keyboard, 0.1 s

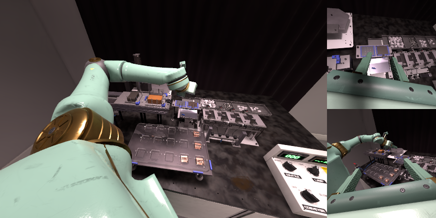R 325 177 31, -58 7 81, 81 -1 58, 110. L 125 289 512, 38 62 68, 88 -2 -48, 49. Camera 600, 0 63 78, 100 0 0

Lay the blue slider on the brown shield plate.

L> d1 f18 s1 k2 q3 j1 x3
